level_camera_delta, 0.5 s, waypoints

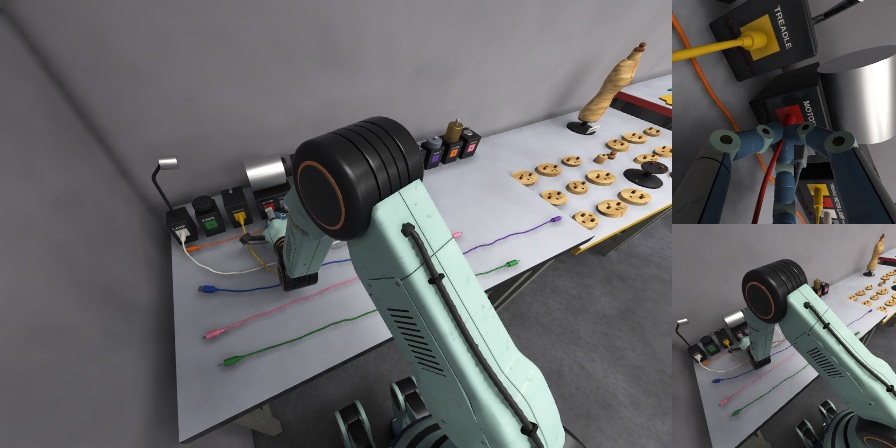R -184 547 521, -40 24 89, 63 -63 45, 1, tips 0 -9 146, 5 4 144, -9 6 146. Base. Camera 593, 0 74 67, 100 0 0

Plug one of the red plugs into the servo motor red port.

R499499509501500501499t500508496i505505505m514495494 B500500500
